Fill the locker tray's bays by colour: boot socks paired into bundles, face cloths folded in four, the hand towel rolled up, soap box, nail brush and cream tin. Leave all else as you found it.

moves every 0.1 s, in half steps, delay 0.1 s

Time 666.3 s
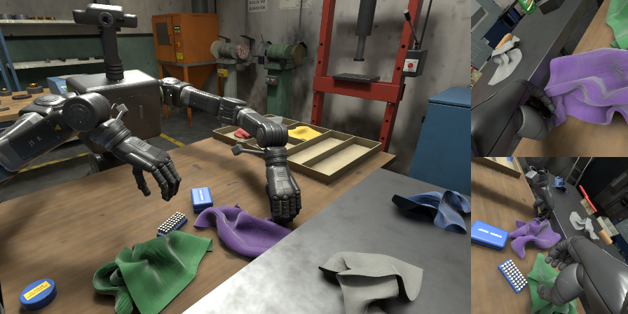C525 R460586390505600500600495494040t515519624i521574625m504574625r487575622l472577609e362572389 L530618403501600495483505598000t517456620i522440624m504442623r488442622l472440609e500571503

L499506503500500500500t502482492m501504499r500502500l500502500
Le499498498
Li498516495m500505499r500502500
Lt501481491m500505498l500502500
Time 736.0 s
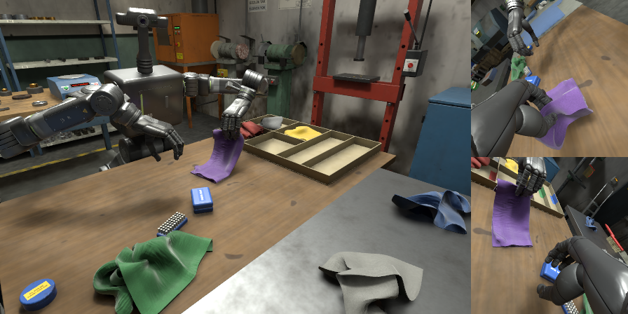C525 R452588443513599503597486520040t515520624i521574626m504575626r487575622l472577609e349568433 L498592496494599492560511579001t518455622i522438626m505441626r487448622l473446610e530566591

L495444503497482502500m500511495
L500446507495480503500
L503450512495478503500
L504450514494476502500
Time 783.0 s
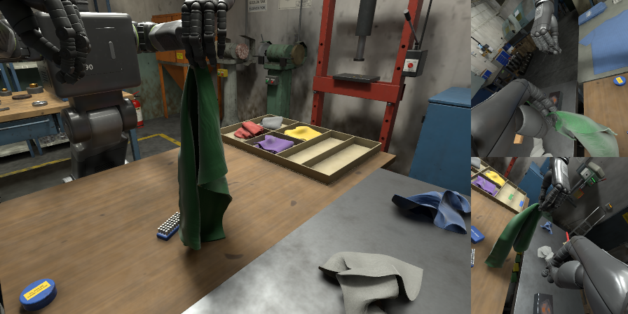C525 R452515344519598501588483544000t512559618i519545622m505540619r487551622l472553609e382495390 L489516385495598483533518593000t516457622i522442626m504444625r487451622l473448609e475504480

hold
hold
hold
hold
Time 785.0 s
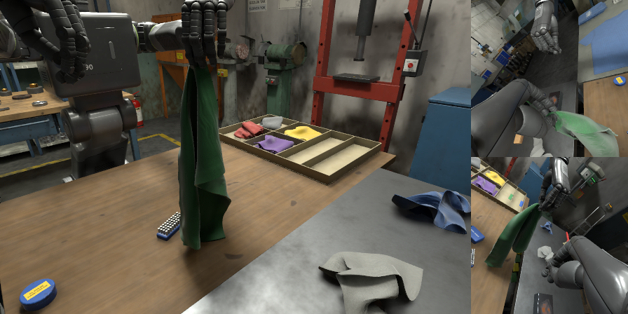C525 R452515344519598501588483544000t512559618i519545623m505540619r487551622l472553609e382495390 L489516385495598483533518593000t516457622i522442626m504444625r487451622l473448609e475504480

hold
hold
hold
hold
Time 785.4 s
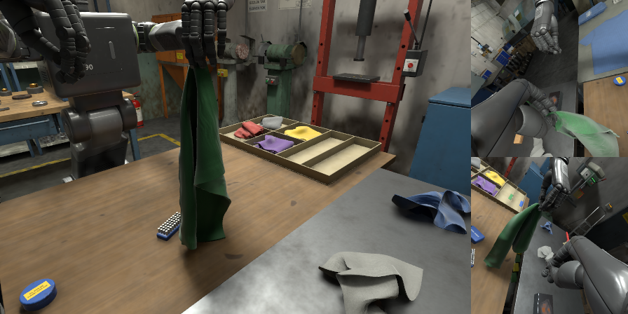C525 R452515344519598501588483544000t512559618i519545623m505540619r487551622l472553609e382495390 L489516385495598483533518593000t516457622i522442626m504444625r487451622l473448609e475504480

hold
hold
hold
hold
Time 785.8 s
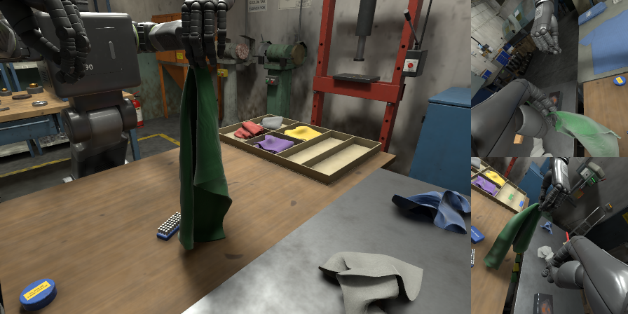C525 R452515344519598501588483544000t512559618i519545623m505540619r487551622l472553609e382495390 L489516385495598483533518593000t516457622i522442626m504444625r487451622l473448609e475504480

hold
hold
hold
hold
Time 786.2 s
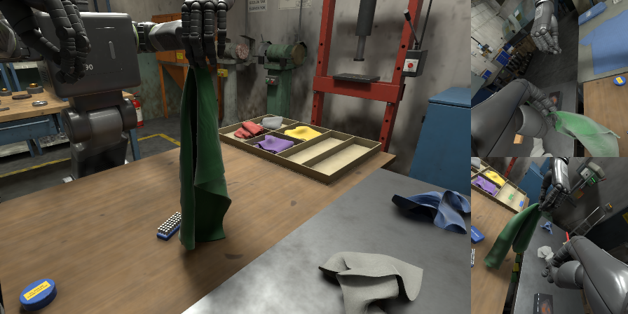C525 R452515344519598501588483544000t512559618i519545623m505540619r487551622l472553609e382495390 L489516385495598483533518593000t516457622i522442626m504444625r487451622l473448609e475504480

hold
hold
hold
hold
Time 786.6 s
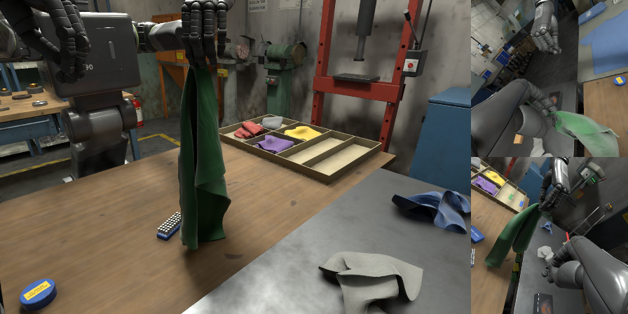C525 R452515344519598501588483544000t512559618i519545623m505540619r487551622l472553609e382495390 L489516385495598483533518593000t516457622i522442626m504444625r487451622l473448609e475504480

hold
hold
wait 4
R492504510506508501500t506511494i500491496m500503503 L507488515497496502500
R483512514511518502500t504502499i501496498m499507504r500502500l500501500 L515478523495490503500
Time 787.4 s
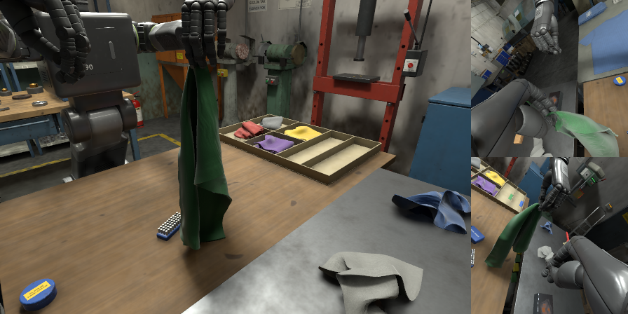C525 R452515344519598502588483543000t512559618i519545623m505540619r487551622l472553609e382495390 L489516385495598483533518593000t516457622i522442626m504444625r487451622l473448609e475504480

R477516515513522506500t503484505i501509502m499514506r500507500l500505500 L520474527494488502500
R476512518515522505500t503481507i501509503m499512506r500504500l500504500 L520472527492488503500
R478510517514520503500t502477507i500511502m498516506r500508500l499508500 L520472527492488503500
R479514516514520503500t502479507i500510503m499511506r500501500l500502500 L523474528493488504500
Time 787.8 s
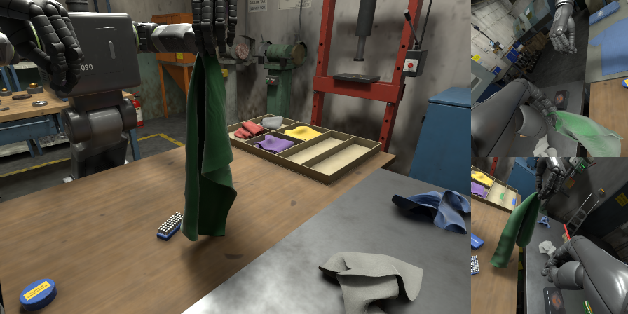C525 R448518347516598508595482527000t513559617i521546622m505541618r487556622l472557609e376510386 L493511389494597477524523594000t516457622i522442626m504444625r487451622l473448609e479508484

R481514515515520505500t502476507i500512502m498519507r500506500l500506500 L523476528495488503500
R483514514515522505500t502478508i500511504m499514507r500499500l501500500 L524480530494488502500
R484514515516524502500t502473508i501517504m499516507r500505500l500505500e473540496 L525484534494482502500
R484516515514524500500t501476509i501513505m499513507r500499500l500499500e469542496 L528490539496474501500
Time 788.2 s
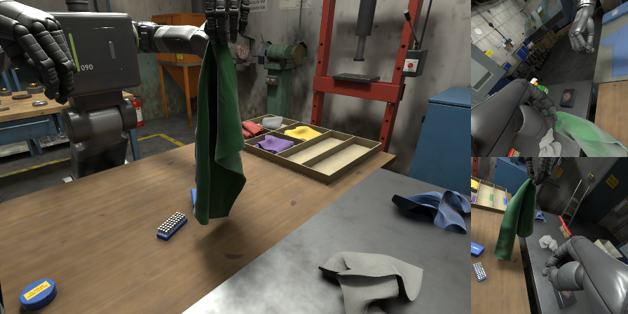C525 R444522349516597516598483510000t514558616i521546620m505542616r487560622l472562609e371520385 L498507395495596473515528595000t516457622i522442626m504444625r487451622l473448609e484510489

R485514514516524499500t502473509i500519505m499521509r500506500l500505500 L528494544497472499500
R487512516516526499500t501476509i500514506m499512507r500499500l500499500 L528494546496472498500
R488514518516526499500t502472509i500517505m499523509r500505500l500505500 L528496546496472501500
R487514516516526499500t501475509i501514506m499516508r500498500l500498500 L529496545496470501500e522518541
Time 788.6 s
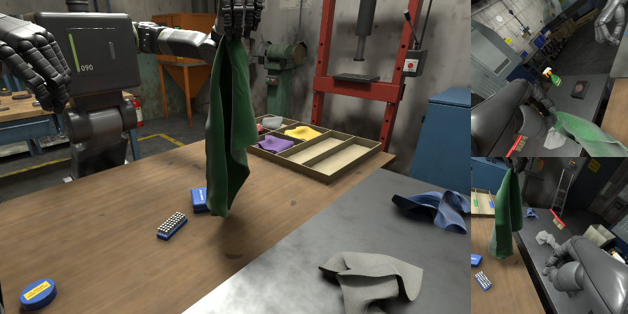C525 R441525352520595524598482490000t514558615i521546620m505542616r487562622l472564610e365529385 L505506403502595470496530595000t516457622i522442626m504444625r487451622l473448609e489516497

R487514516516526499500t502472509i501520505m498522509r500504500l500504500 L531494544496472501500
R487516516516526499500t501475509i501514505m499515507r500497500l500497500 L529494545497472499500
R486516519516526499500t501472509i501519505m499521509r500503500l500504500 L528496544497472499500
R486516519516526499500t501474510i501514506m499515508r500497500l500497500 L527496542497470499500
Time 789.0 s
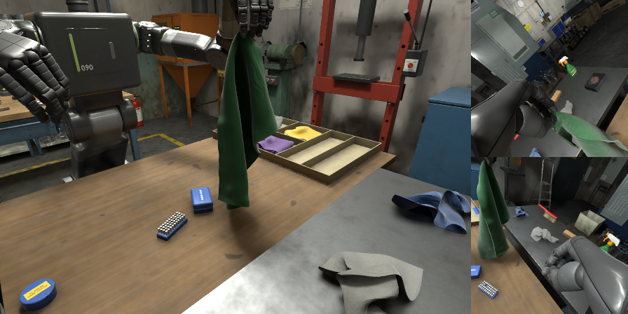C525 R439528355525592530595483472000t514559615i521546619m505543615r487564622l472566610e360537386 L511505411507594468479533592000t516457622i522442626m504444626r487451622l473448609e493519505

R488514518515524497500t501469510i501517506m499521509r500504500l500504500 L523498540498472501500
R488514518516526495500t501474510i500514506m499518510r500498500l500497500 L520502537500472500500
R489516519515526493500t502472509i500519505m498523510r500504500l501504500 L518504536503472501500
R490516518513526494500t501474510i501515506m499517510r500497500l501497500 L517502534503472501500
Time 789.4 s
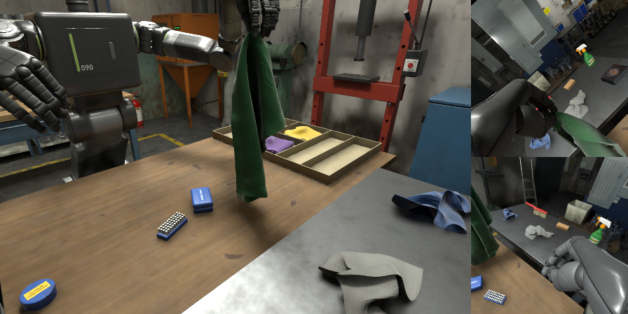C525 R437532358535587535586486451000t514559615i521546620m505543615r487564622l472566610e354545389 L517506420515594469458534584000t515457622i522443626m504444626r487451622l473448609e495521511

R490514518513526494500t501469509i502520506m498523510r500503500l500503499 L517502534501472502500
R490514518512526492500t501474510i501514506m499518510r500496500l500497499 L517504534501472502500
R490516521512526492500t502472509i501519506m498522509r500503500l500504500 L516502532503472501500
R491516523513526494500t501474510i500515506m499518510r500497500l500497500 L516502532503470501500
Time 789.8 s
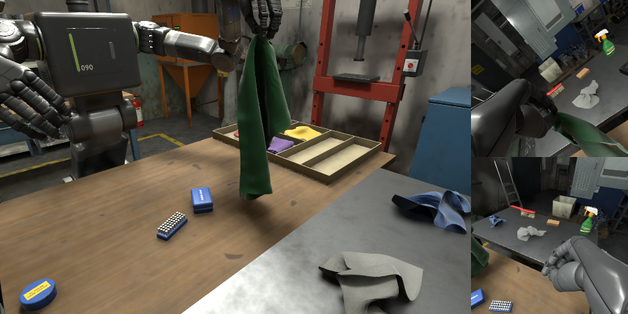C525 R435535362546582535574487434000t514558615i521546620m505543615r487564622l472566609e349553393 L521507427519595474441532574000t515457622i522443626m504444626r487451622l473448609e496522514

R490516521513526494500t501468510i501519506m498522509r500504500l500503500 L512504533501470502500
R491516520515528493500t501468509i501521505m499528509r500508500l500508500 L506512534501472502500
R493516522512528492500t500461510i501529506m498533510r500513500l500513500 L496520534503482501500
R494516523510528489500t500461510i501531506m499530510l500511500 L487528535504490502500
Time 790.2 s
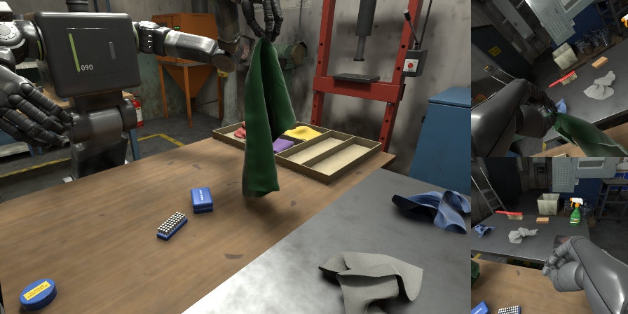C525 R434539365557576532558491419000t514559614i521546619m505545614r487569622l472571609e345561398 L523509433523595479427531561000t515457622i522443626m504443626r487451622l473448609e497523515

R494518523508528487500t500462510i501527507r500508500l500508500 L480532535503494505500
R495518525508528487500m499527509 L474536536503494505500
R495518525510528489500t499462511i501526507m498528511 L470536534504494502500
R494518523510528489500i501526507m498527511 L470538531504494502500
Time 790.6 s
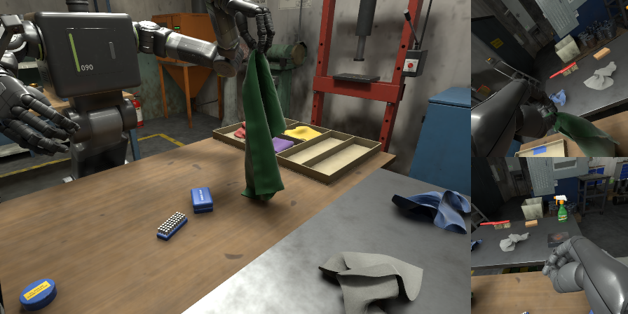C525 R433543370569569524540492409000t514559613i521547618m505546613r487579622l472582609e343569406 L518516441522596483423528558000t515457622i522443626m504443626r487451622l473448609e497528520

R494518520510528489500 L469538532503494505500e499522524
R495518522508528490500 L470536534503494505500e500520526
R496520524505526490500m499527511 L466536536503496505500
R498518523503524491500 L462536537503498505500
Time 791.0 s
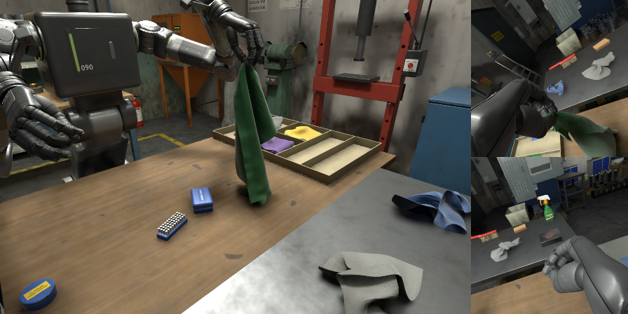C525 R432547373578562513520496402000t514559613i521547618m505546613r487580622l472582609e343577416 L512525447520597486420525555000t515457622i522443626m504444626r487451622l473448609e497533525

R499518520503524491500t499462511 L460532541503500505500e499516532
R499516520503524491500 L460532541e506500546
R498516523502524489500 L460532541502500503500e511486557
R498516523501524490500e501520549 L460532541503500505500e511478557
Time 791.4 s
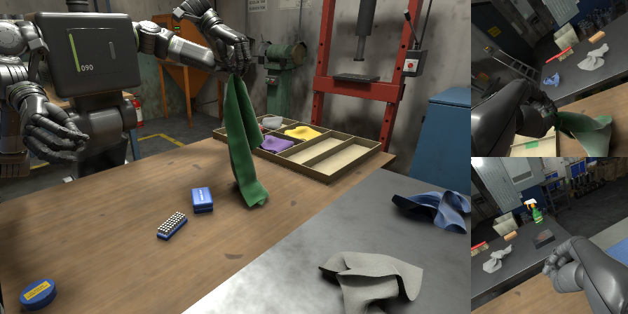C525 R432550377583556500502497400000t514559613i521547617m505546613r487580622l472582609e345583426 L504532455518598487419522555000t515457622i522443626m504444626r487451622l473448609e497536533

R498518523502524492500e490514535 L460532541503500505500e509474554
R496516519502522492500e486510526 L463530538503500505500e508474549
R496510512503514493500e491506515 L473518525e504482531
L489504509
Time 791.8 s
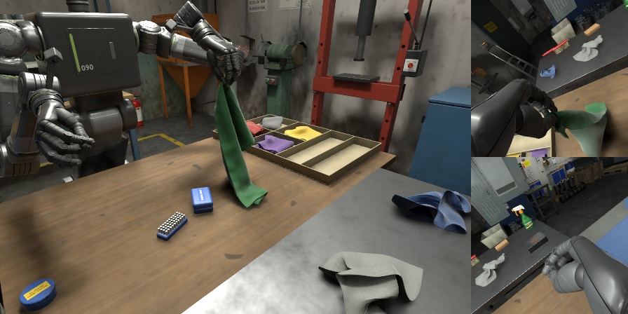C525 R432554380585551488487499401000t514559613i521547617m505546613r487580622l472582609e344586435 L497539463515598489419519555000t515457622i522443626m504444626r487451622l473448609e499531544

R499500498500500500500
hold
hold
hold
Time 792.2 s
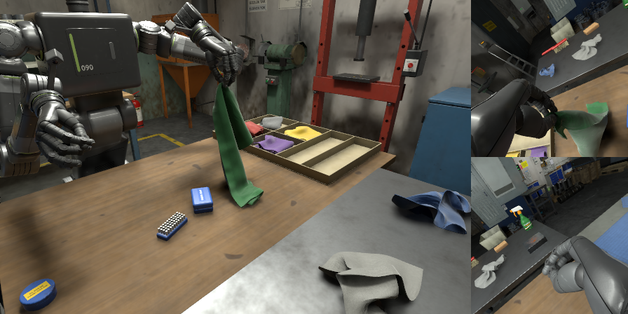C525 R432554381586550486485499401000t514559613i521547617m505546613r487580622l472582609e343587436 L495539464514598489419518555000t515457622i522443626m504444626r487451622l473448609e499531546

R499500498 L499498498
L498498497
hold
hold
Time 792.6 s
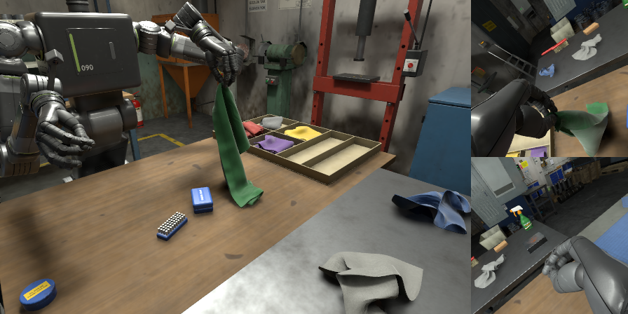C525 R432554380586550487485499401000t514559613i521547617m505546613r487580622l472582609e343587435 L495539464514598489419518555000t515457622i522443626m504444626r487451622l473448609e499531545

hold
hold
hold
hold
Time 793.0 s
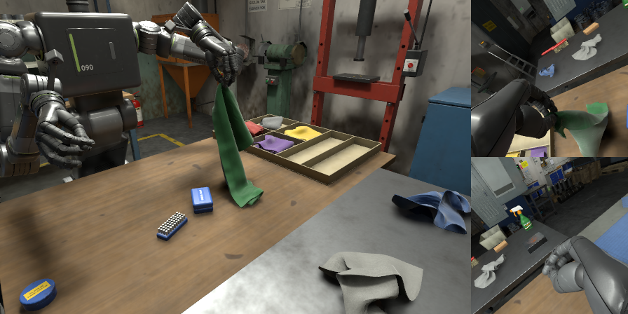C525 R432554380586550487485499401000t514559613i521547617m505546613r487580622l472582609e343587435 L495539463514598489419518555000t515457622i522443626m504444626r487451622l473448609e499531545

hold
hold
hold
hold
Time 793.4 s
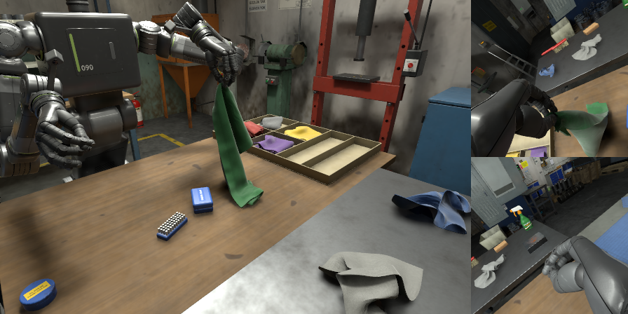C525 R432554380586550487485499401000t514559613i521547617m505546613r487580622l472582609e343587435 L495539463514598489419518555000t515457622i522443626m504444626r487451622l473448609e499531545

hold
hold
hold
hold
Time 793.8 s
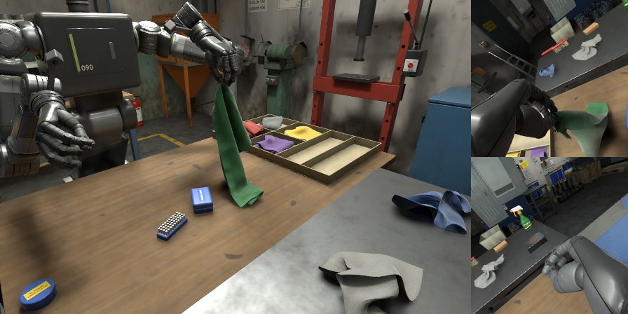C525 R432554380586550487485499401000t514559613i521547617m505546613r487580622l472582609e343587435 L495539463514598489419518555000t515457622i522443626m504444626r487451622l473448609e499531545

hold
hold
hold
hold
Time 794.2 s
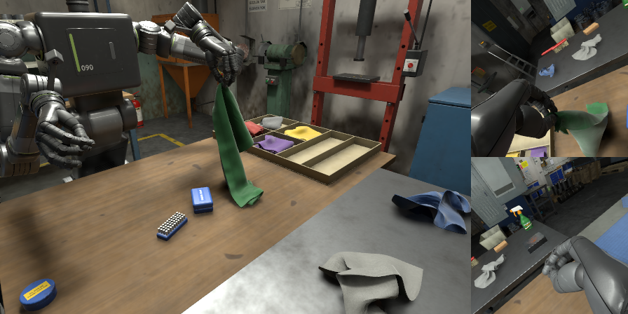C525 R432554380586550487485499401000t514559613i521547617m505546613r487580622l472582609e343587435 L495539463514598489419518555000t515457622i522443626m504444626r487451622l473448609e499531545

hold
hold
hold
hold
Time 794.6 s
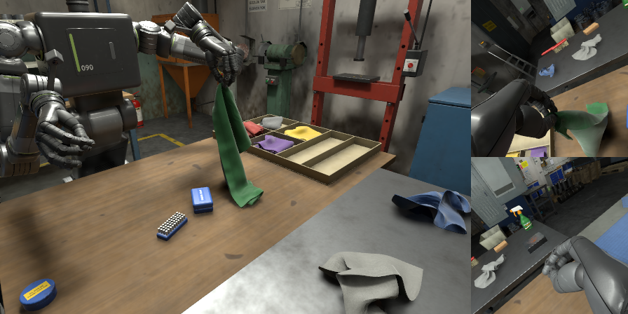C525 R432554380586550487485499401000t514559613i521547617m505546613r487580622l472582609e343587435 L495539463514598489419518555000t515457622i522443626m504444626r487451622l473448609e499531545

hold
hold
hold
hold
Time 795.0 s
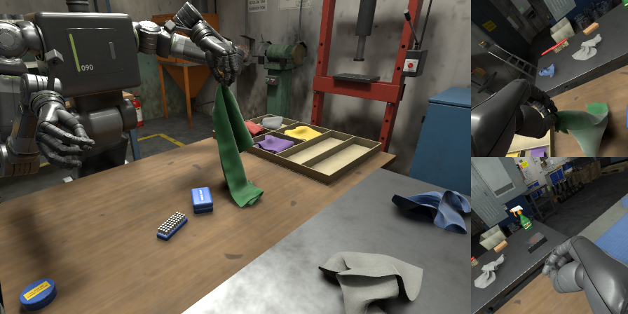C525 R432554380586550487485499401000t514559613i521547617m505546613r487580622l472582609e343587435 L495539463514598489419518555000t515457622i522443626m504444626r487451622l473448609e499531545

hold
hold
hold
hold
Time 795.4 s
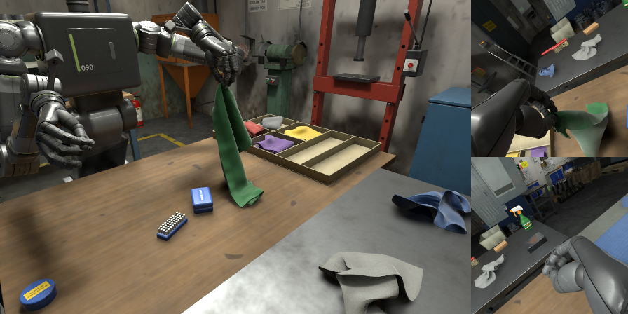C525 R432554380586550487485499401000t514559613i521547617m505546613r487580622l472582609e343587435 L495539463514598489419518555000t515457622i522443626m504444626r487451622l473448609e499531545

hold
hold
hold
hold
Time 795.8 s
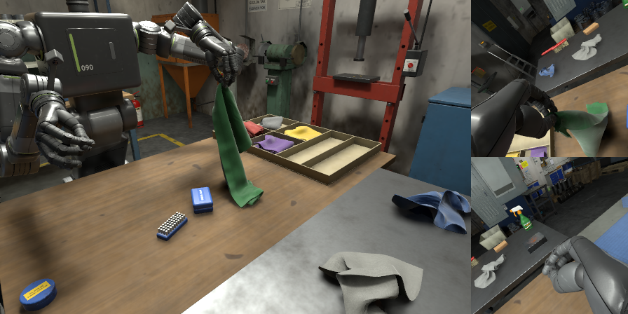C525 R432554380586550487485499401000t514559613i521547617m505546613r487580622l472582609e343587435 L495539463514598489419518555000t515457622i522443626m504444626r487451622l473448609e499531545

hold
hold
hold
hold
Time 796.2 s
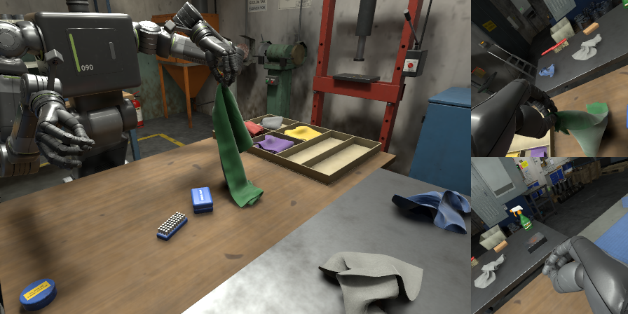C525 R432554380586550487485499401000t514559613i521547617m505546613r487580622l472582609e343587435 L495539463514598489419518555000t515457622i522443626m504444626r487451622l473448609e499531545

hold
hold
hold
hold
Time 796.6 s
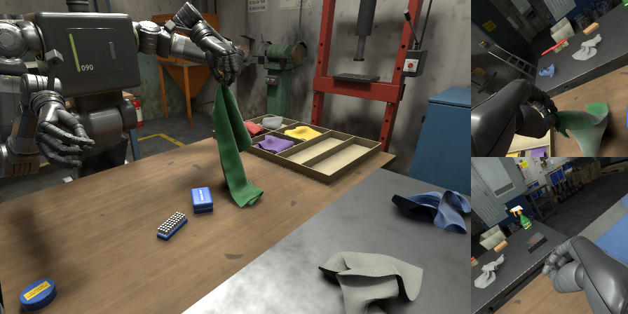C525 R432554380586550487485499401000t514559613i521547617m505546613r487580622l472582609e343587435 L495539463514598489419518555000t515457622i522443626m504444626r487451622l473448609e499531545

hold
hold
hold
hold
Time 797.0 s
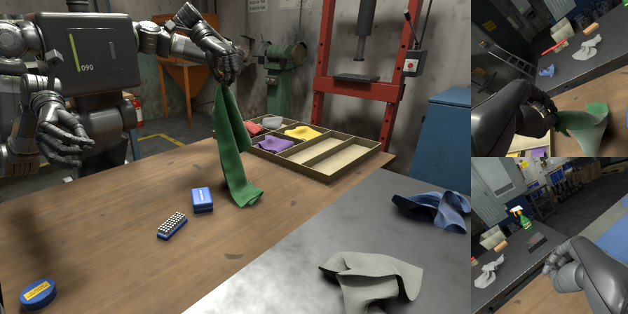C525 R432554380586550487485499401000t514559613i521547617m505546613r487580622l472582609e343587435 L495539463514598489419518555000t515457622i522443626m504444626r487451622l473448609e499531545

hold
hold
hold
hold
hold
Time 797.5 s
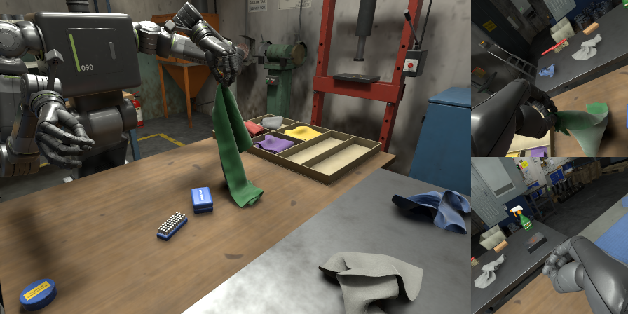C525 R432554380586550487485499401000t514559613i521547617m505546613r487580622l472582609e343587435 L495539463514598489419518555000t515457622i522443626m504444626r487451622l473448609e499531545

hold
hold
hold
hold
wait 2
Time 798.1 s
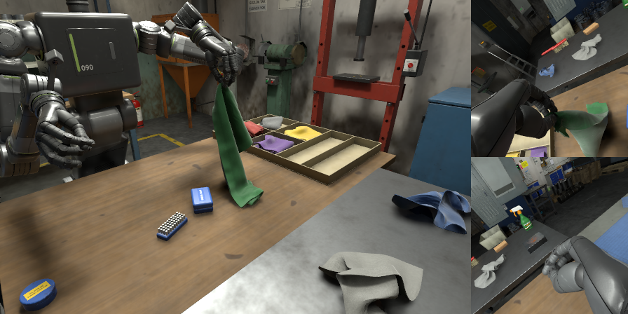C525 R432554380586550487485499401000t514559613i521547617m505546613r487580622l472582609e343587435 L495539463514598489419518555000t515457622i522443626m504444626r487451622l473448609e499531545

hold
hold
hold
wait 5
L497498499
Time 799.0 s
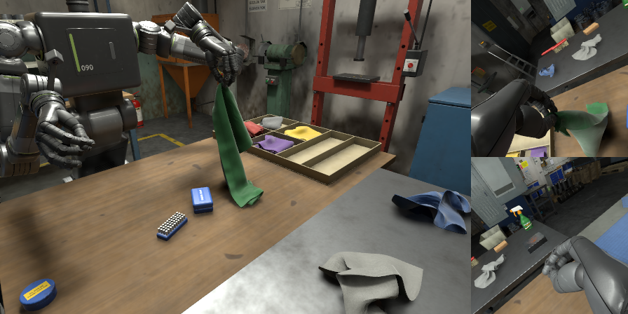C525 R432554380586550487485499401000t514559613i521547617m505546613r487580622l472582609e343587435 L495539463514598489419518555000t515457622i522443626m504444626r487451622l473448609e499531545

L496498498 B500501500
L497498495 B499502500
L496498493 B499503500
L496498493 B498504500
